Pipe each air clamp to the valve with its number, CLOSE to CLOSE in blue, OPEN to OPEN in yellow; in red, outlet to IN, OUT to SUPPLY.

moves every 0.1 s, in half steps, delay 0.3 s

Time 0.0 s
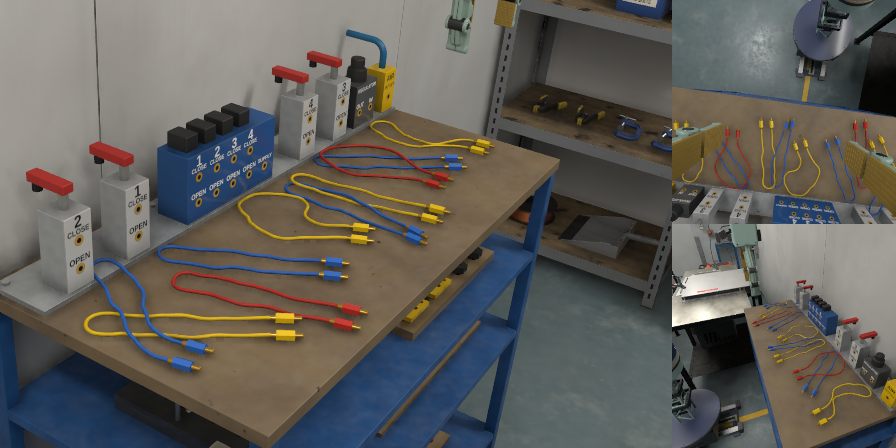C529 R570612616500600500447500415176e631465536

hold
B504500500
B516500500
B531500500
B545500500
B553500500
B555500500
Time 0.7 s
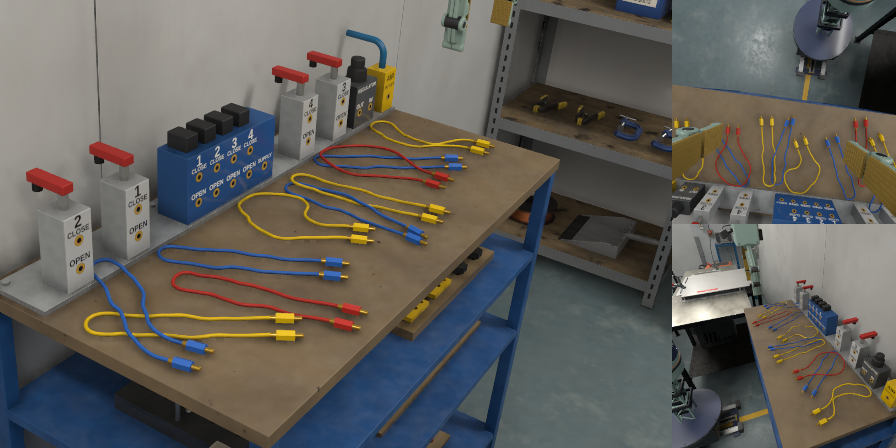C529 R567612617499600501447500415176e629465537

B551500500
B542500501
B528500501
B512500500
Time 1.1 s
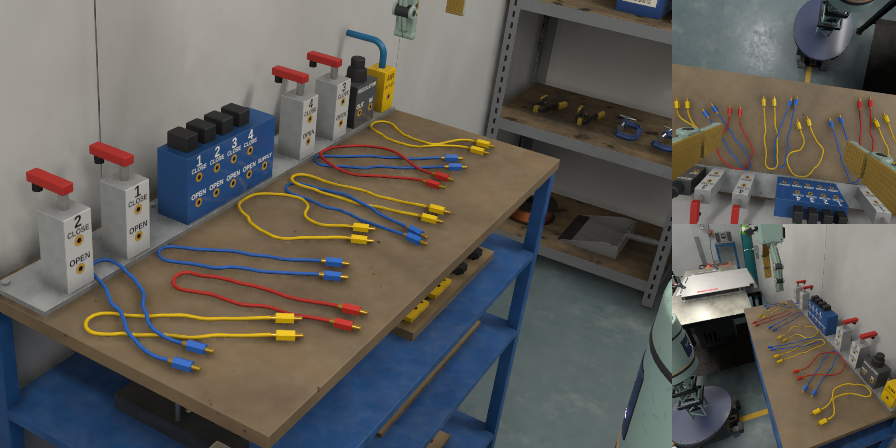C529 R548612629500600500447500415176e611465548

hold
hold
hold
hold
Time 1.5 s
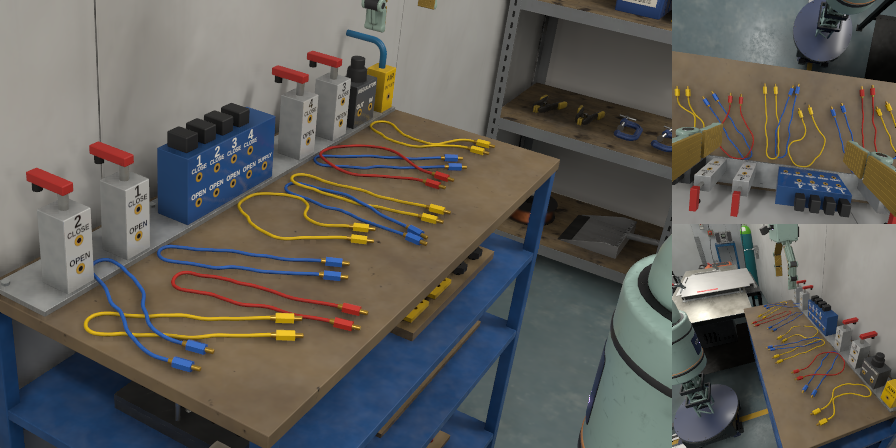C529 R539612634501600500448500415176e600465555

hold
hold
R500508500e500508500
R500522500e500522500
R500538500e500538500
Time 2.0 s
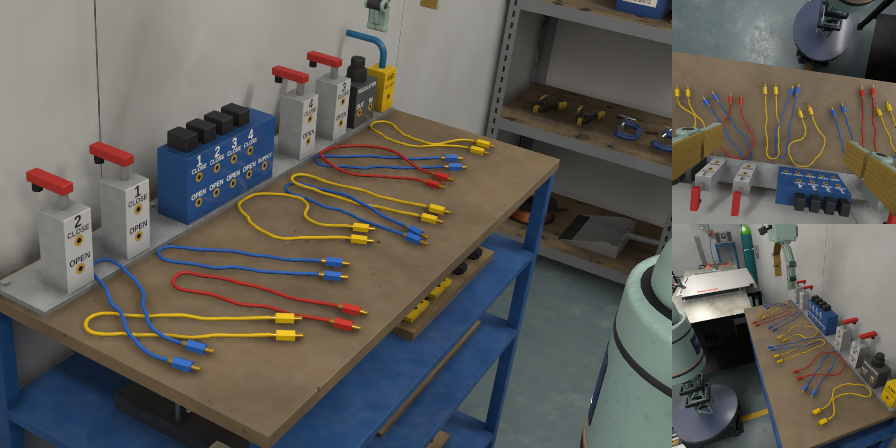C529 R540612634500600500447500415176e601465555

R500548500e498546502
R500554500e496546504
R500550500e498544502
R500544500e500542500
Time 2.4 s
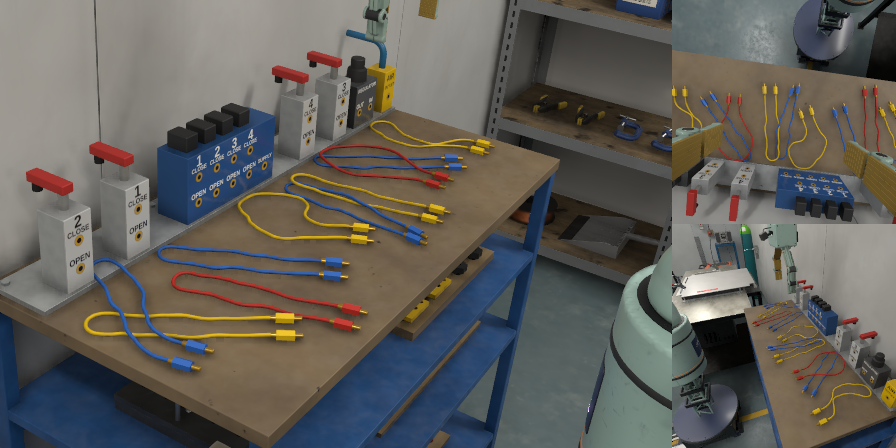C529 R540618634500600500447500415176e600469555

R500540500e500542498
R500542500e500542500
R500542500e500542500
R500538500e502540498
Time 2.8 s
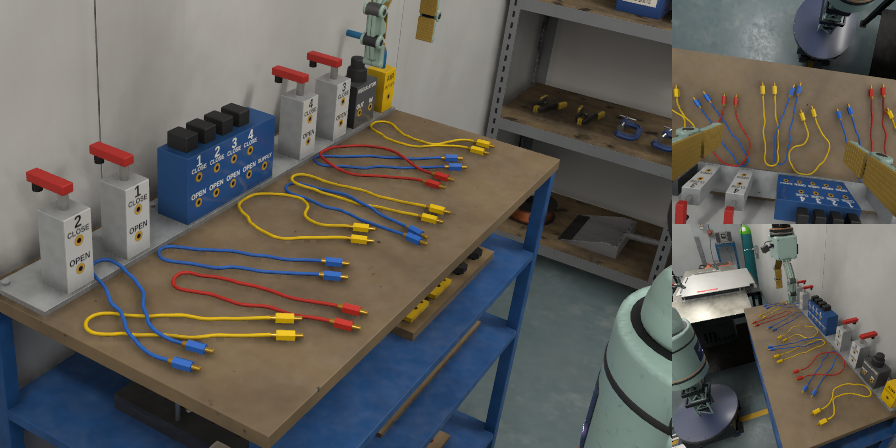C529 R540628634500600500447500415176e600478556

R500528500e504538494
hold
hold
hold
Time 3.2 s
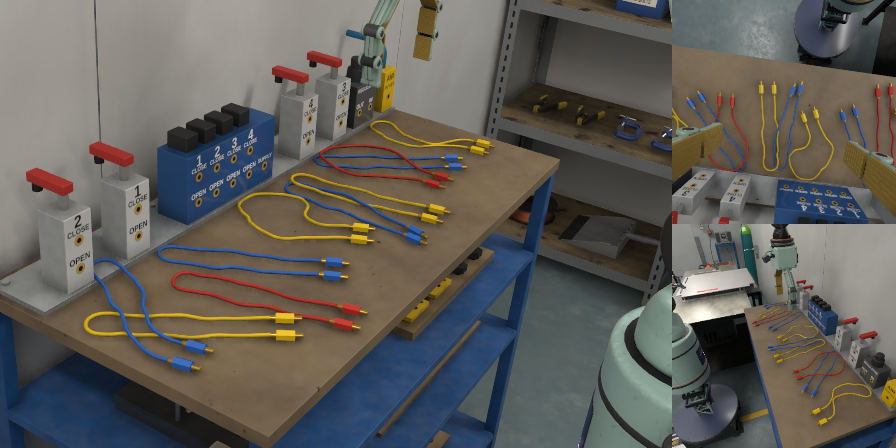C529 R540637634500600500447500415176e600487555

hold
hold
R500508498500510500460
R498518496500526500460
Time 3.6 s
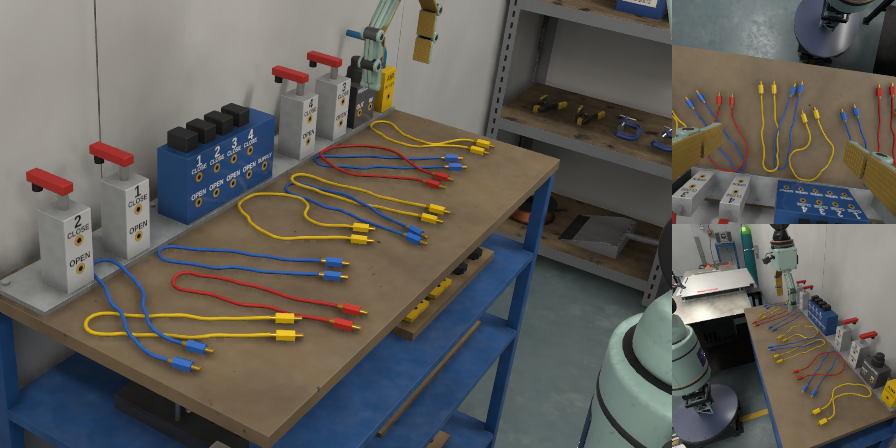C529 R540637634500600500447500415176e600490555

R496532494500548500460
R493544493500568500460
R491552491500576500460
R491554491500578500460
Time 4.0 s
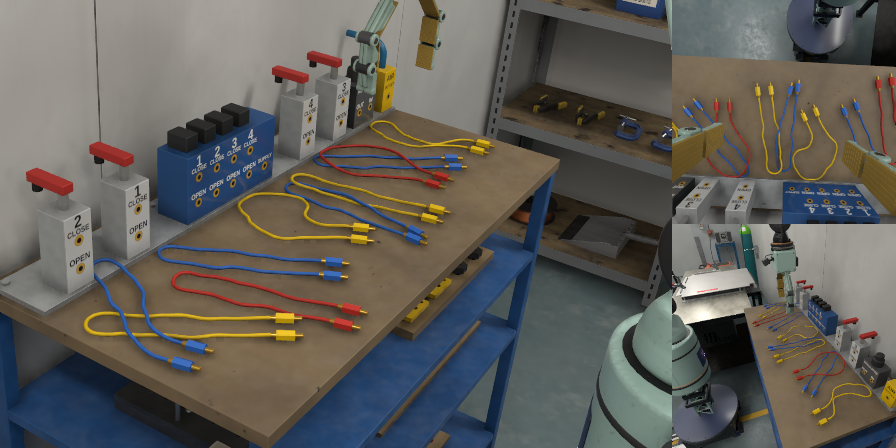C529 R540640634500600500437500422167e600490555

R491552489500580500460
R491550491502580502460
R493552489502580502460
R493552491500580502461
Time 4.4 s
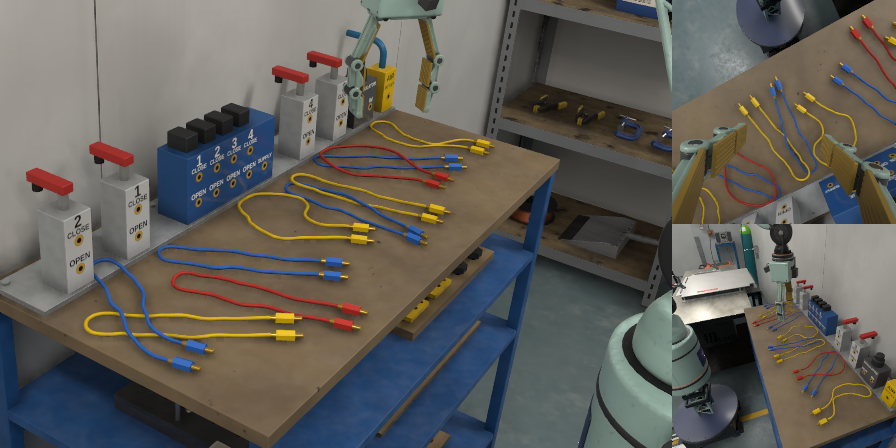C529 R538651632501600500405501468110e596493559

R491552491500580502500
R491552491500580500500
R493552489500580500500
R493552489500580502500
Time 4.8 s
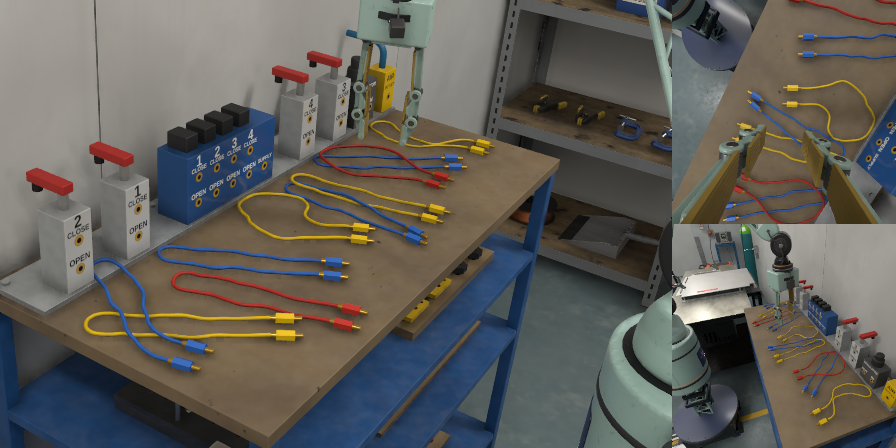C529 R536662630500600500404500527052e591496563

R489554485500578502500
R484554481502578500500
R482558479502578500500
R480560474500576502500
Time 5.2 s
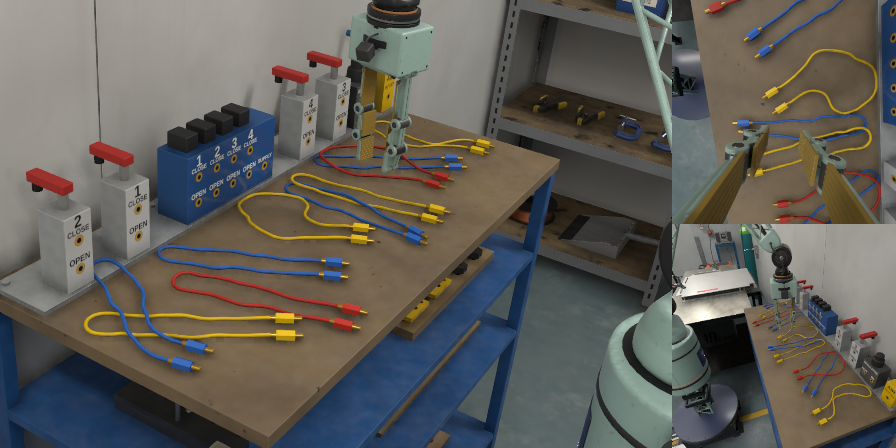C529 R535673627500600499435501576049e586500567

R480558472500572502500
R482544475500554502500
R489528483500534502500
R495512492500516502500
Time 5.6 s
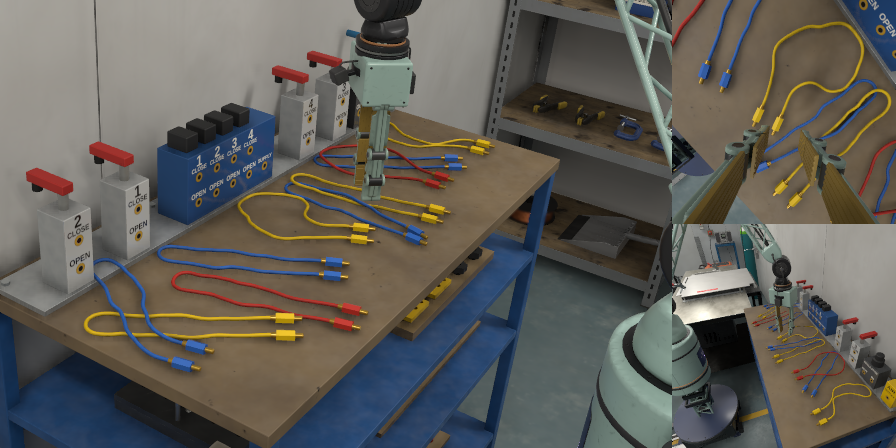C529 R531685622500600500486500599049e578505571

hold
hold
hold
R498508500500498500479
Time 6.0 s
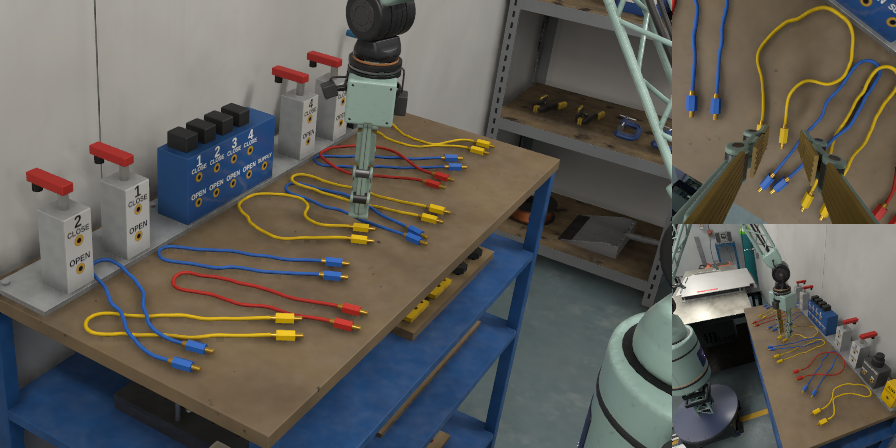C529 R529691619500600500509500600049e573508573

R500518500
R500532500
R500538500
R500538500
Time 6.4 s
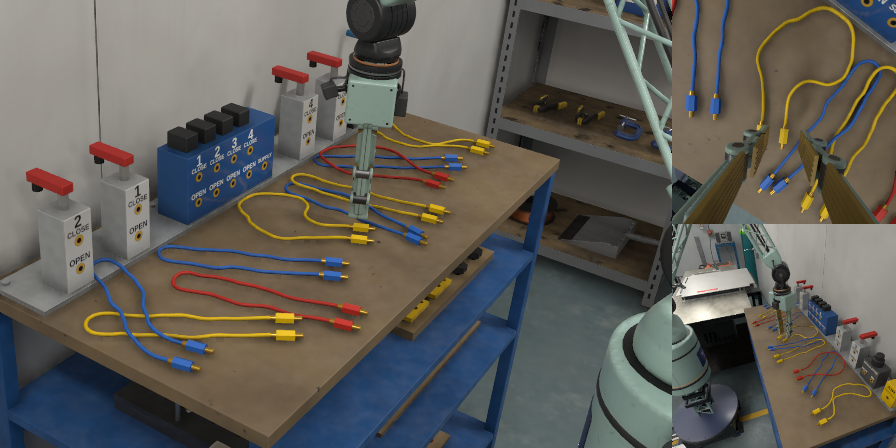C529 R529692619500600500508500600045e573508573

R500530500
R500518500
R500512500
R500506500
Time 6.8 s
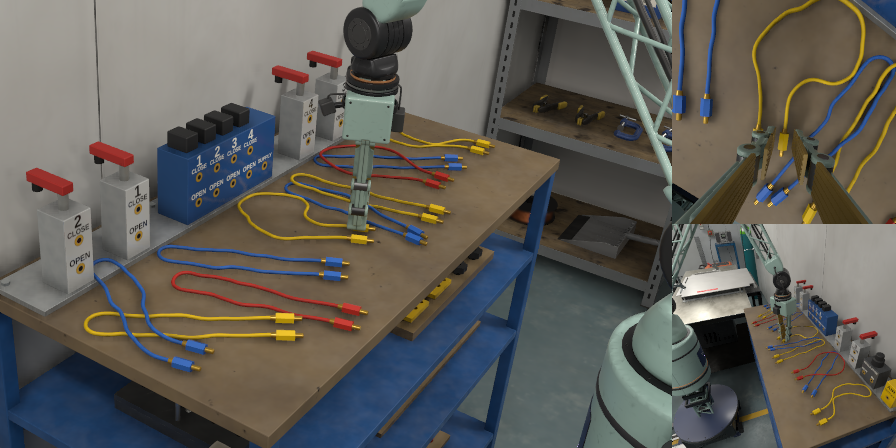C529 R528699620500600500508500600028e570512577

hold
hold
R500500500500500500472
hold
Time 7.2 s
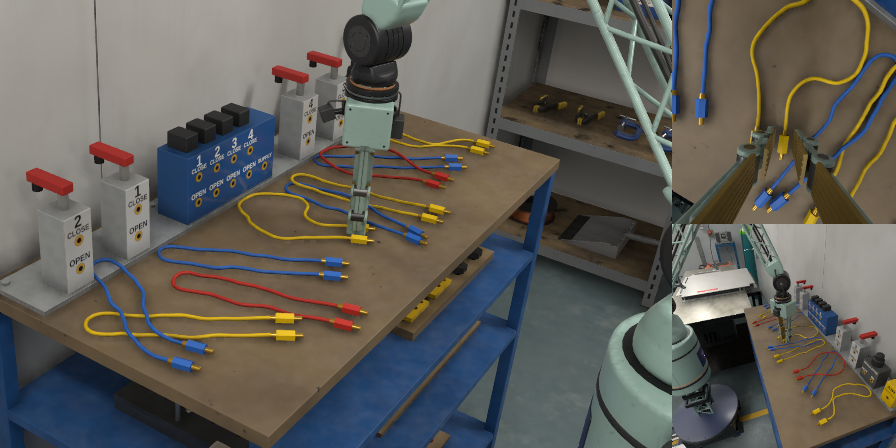C529 R528701619500600500508500600028e568514578

hold
hold
hold
hold
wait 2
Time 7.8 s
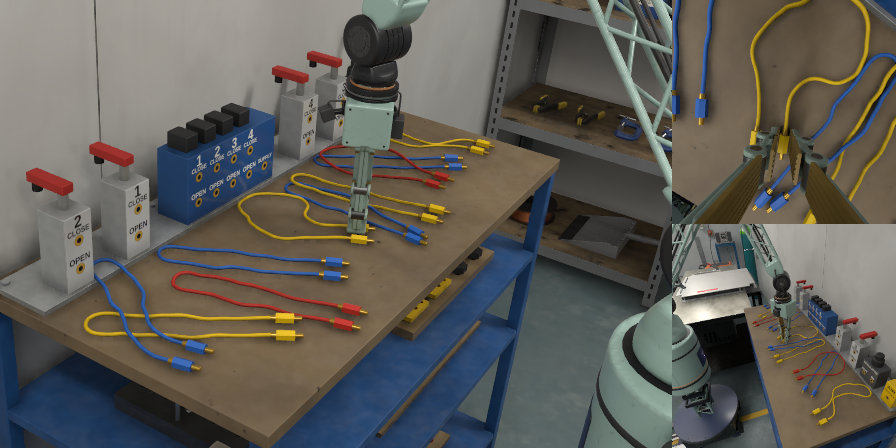C529 R528701620500600500508500600016e568514578

R500492500500498500500
R498484498500494500500
R490470497500480500500
R475458494500462500500
R457444487500438500500
R441438485500418500500
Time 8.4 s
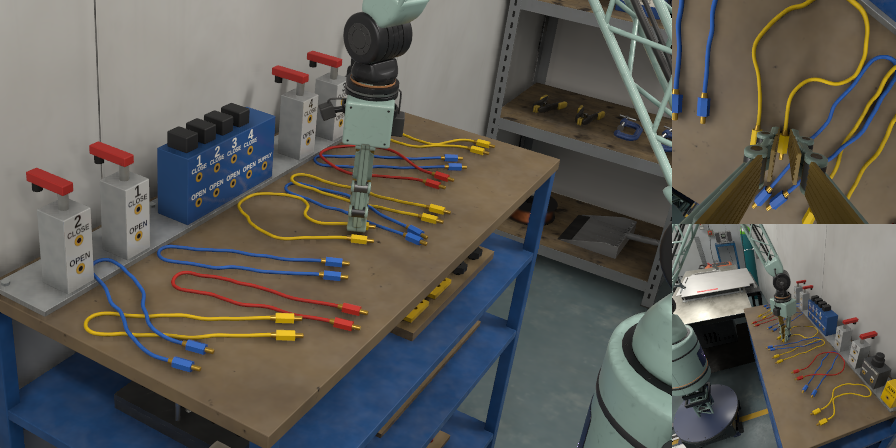C529 R528700619500600500506500600015e569513577

R432442481500408498500
R430452482498408500500
R430464482498408500500
R430478482498406502500
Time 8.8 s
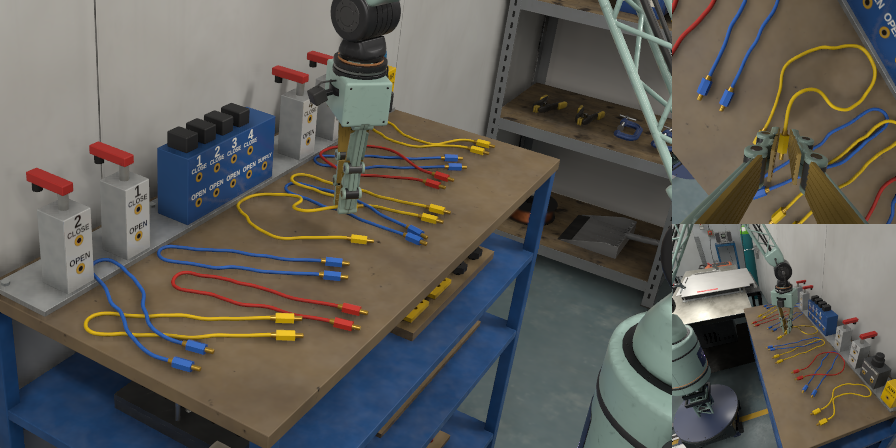C529 R520689617500600501464499593015e570508570

R428490482498406502500
R428498482498408502500
R428502482498408502500
R428506480498408502500
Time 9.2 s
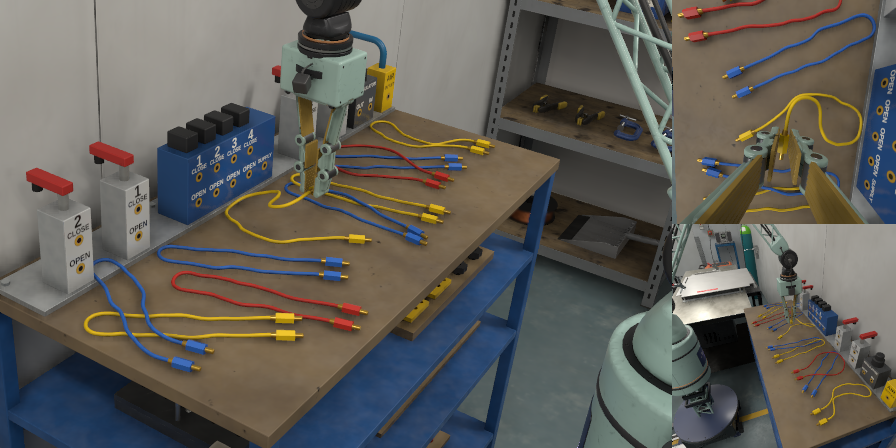C529 R506681613501600500413500550015e566507564

R428506480500408502500
R428510482500408504500
R427514486500410504500
R429524496498422502500
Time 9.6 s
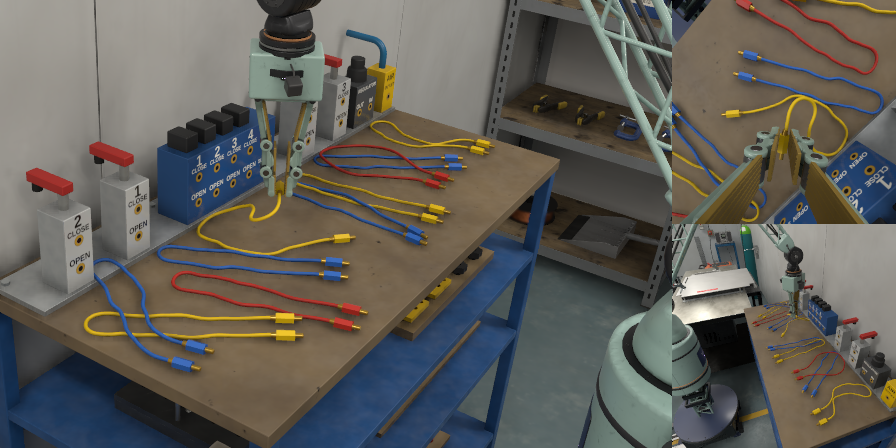C529 R491681609501600500401501484015e557512562

R434532505498438502500
R447540512500458504500
R463540515500476504500
R479530512500490504500
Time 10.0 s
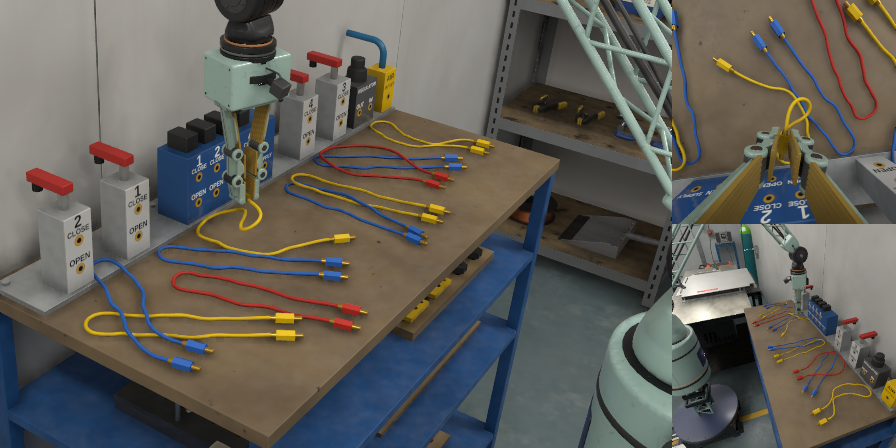C529 R476683605502600500430501428015e547518561

R491518509500496504500
hold
hold
hold
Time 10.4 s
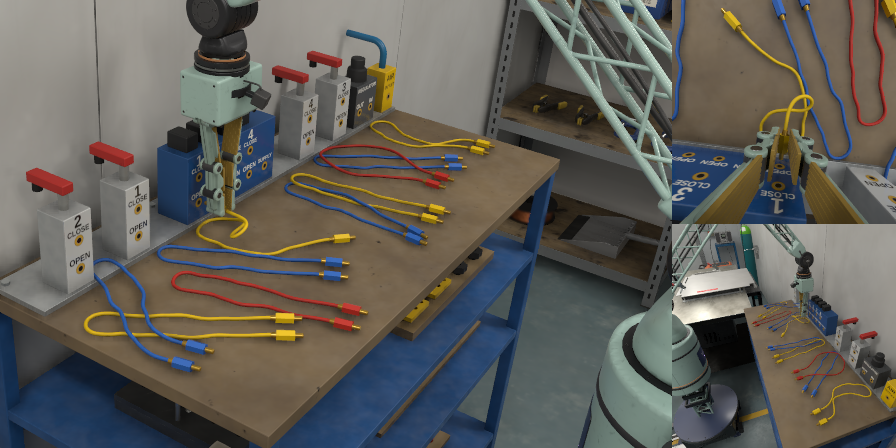C529 R467691608502600499447500415015e540526564

hold
hold
R494502502
R488502505
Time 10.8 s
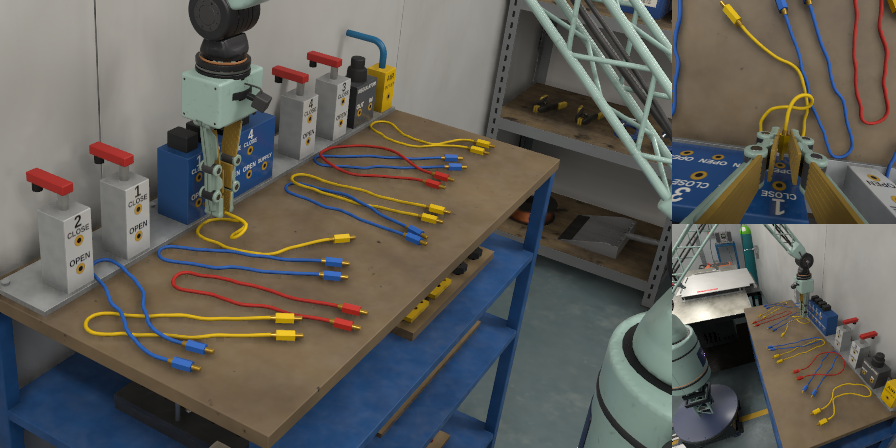C529 R467692608500600500448500415015e540526564

R487502507
R487500509
R487500509
R487500509
hold
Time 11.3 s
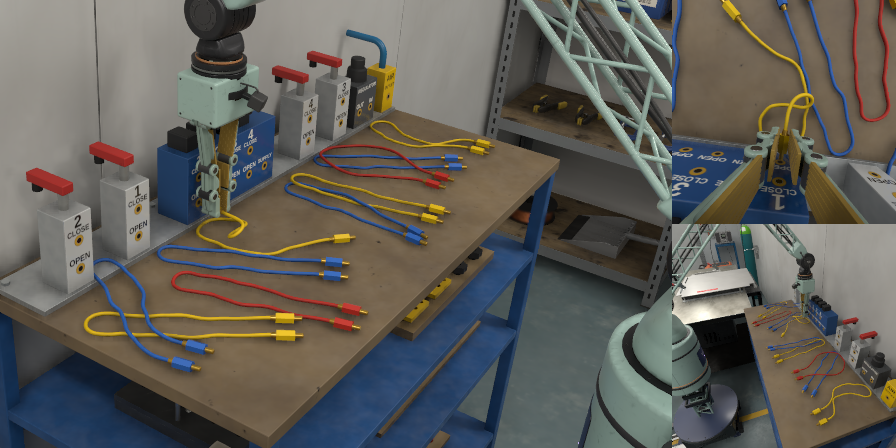C529 R465692609501600499448500415015e539527565

R492502505502500504500
hold
hold
R490500505
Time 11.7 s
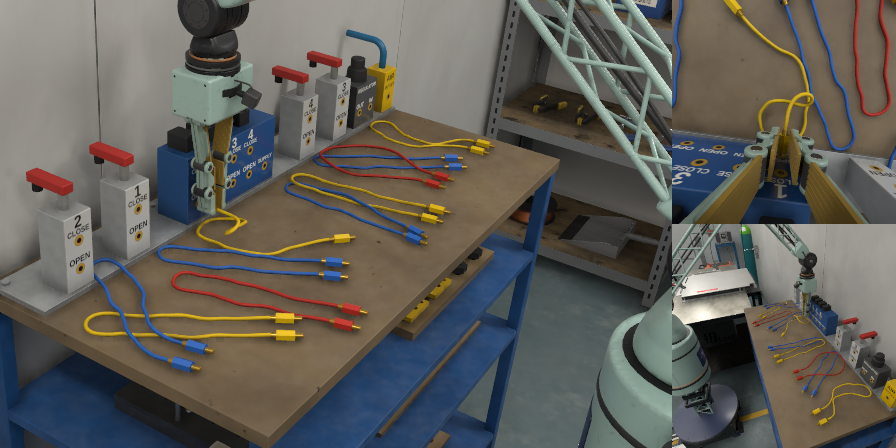C529 R463692610501600499448500415015e537529566

R485500509
R481502512
R477502514
R483502511
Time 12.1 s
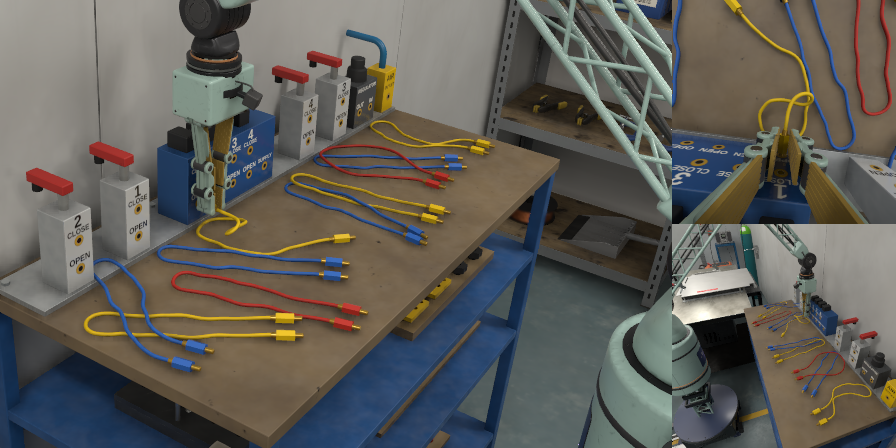C529 R463692611500600499448500415015e538529565

hold
hold
R494502502
R502502498
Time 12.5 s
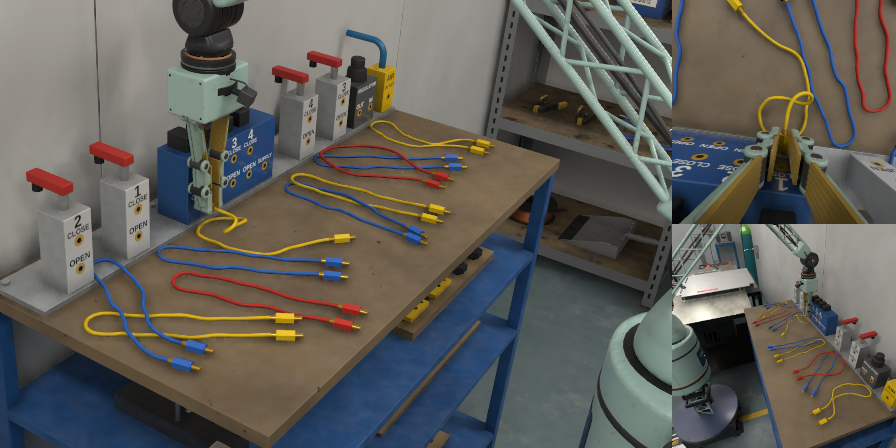C529 R462692611502600499448500415015e536531566

R504500498
hold
hold
R502500498500500498510
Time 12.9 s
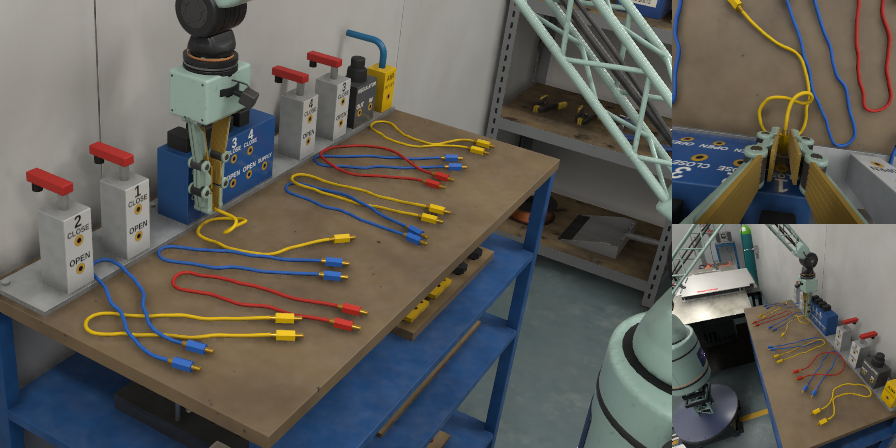C529 R462692611500600500448500415015e537529566

R502500498500500500509
hold
hold
R502496500
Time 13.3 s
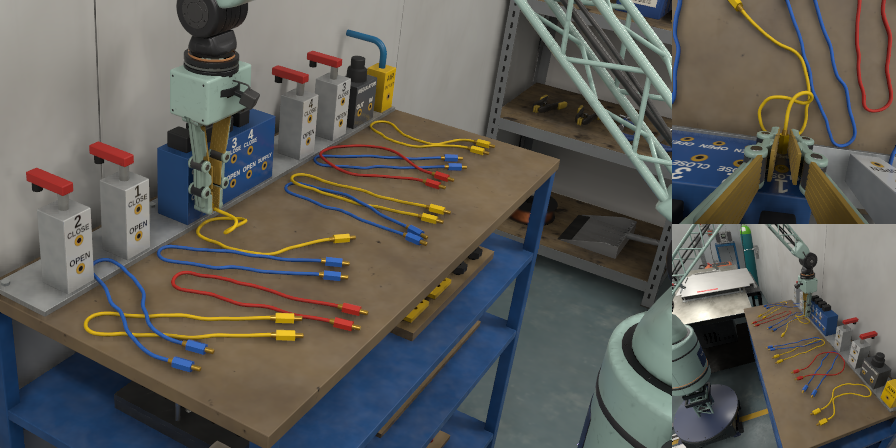C529 R462692611500600500448500415016e537529566

R502490500
R509474493500502500500
R521454486500506500500
R538440479500516500500
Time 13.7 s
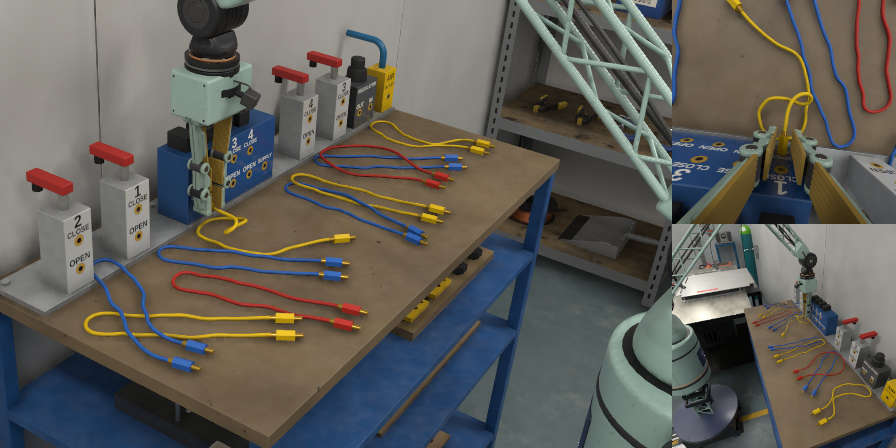C529 R462692611500600500448500415025e538529565

R554436476500528500500
R566448477500546498525
R575464482498568498500
R574484492498582498500
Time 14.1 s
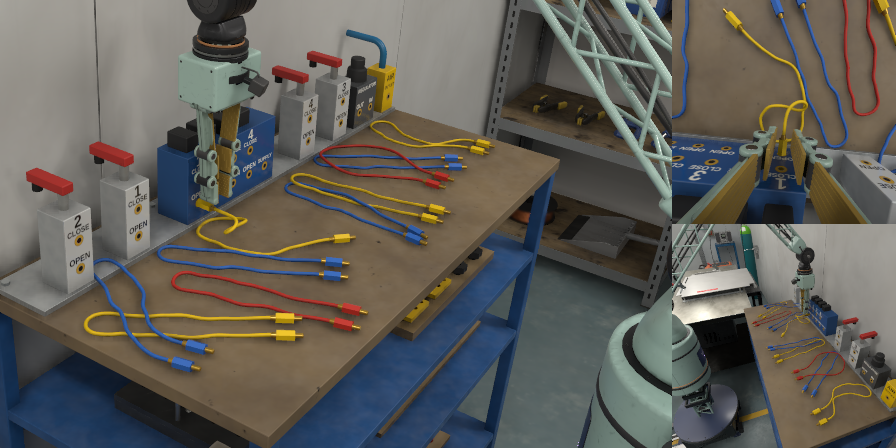C529 R467683609499600500443500418025e543522562

R570498500498588496500
R568504503498590496500
R569508505498590498500
R568508503498590498500
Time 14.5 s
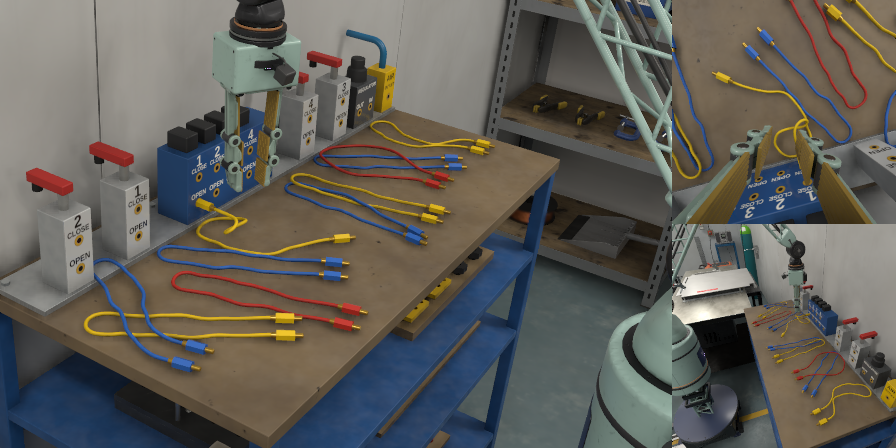C529 R481676605498600501413499451048e556511558

R567508505498590498500
R567510505498590496500
R567518505500590496500
R566528503500590498500
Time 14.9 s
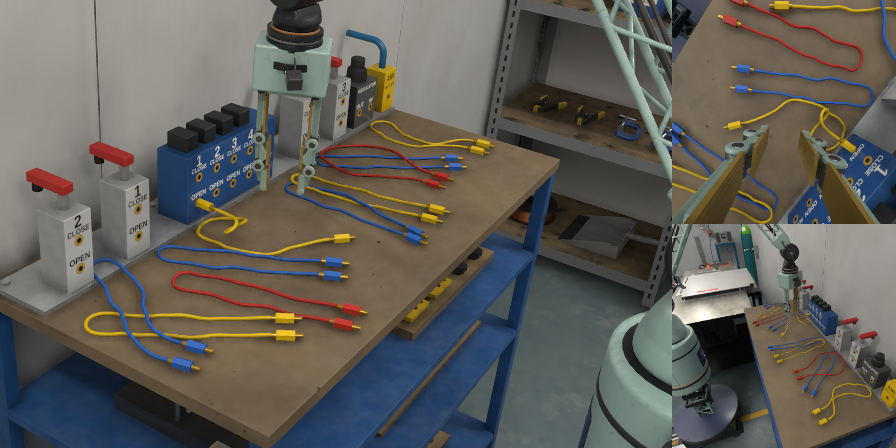C529 R496677606498600500401498515050e563507558

R562542503500586498500
R556550503500578498500
R540548501500560498500
R526534500500538498500
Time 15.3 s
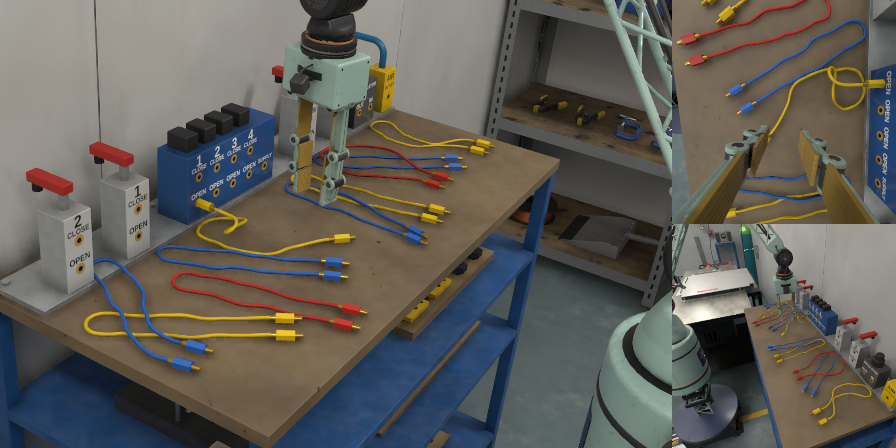C529 R510681607499600500431499573050e569504560

R514518501500520498500
hold
hold
hold
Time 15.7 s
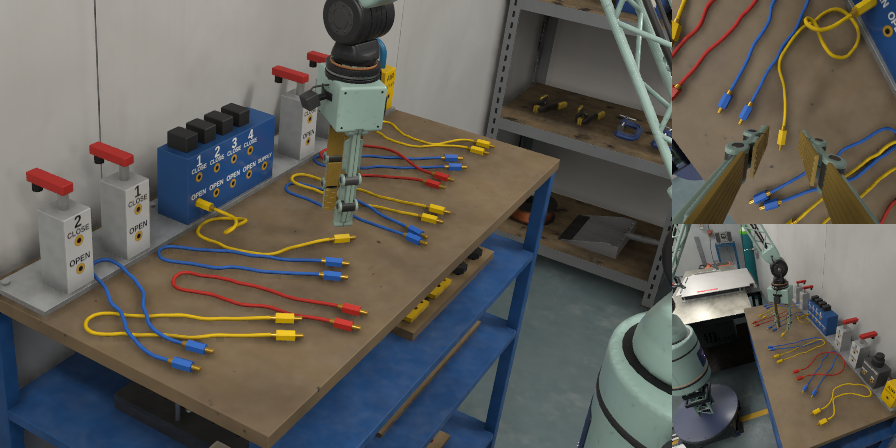C529 R519690608499600500471500596050e569507565

hold
R500510500500498500479
R500520500
R500532500500498500500
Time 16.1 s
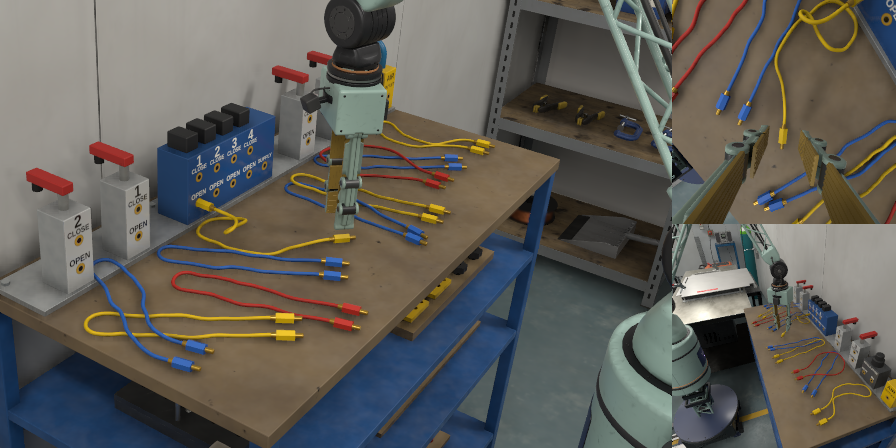C529 R519691608499600500474500596050e568507566

R502536498
R500536498502498500500
R500530500
R500518500
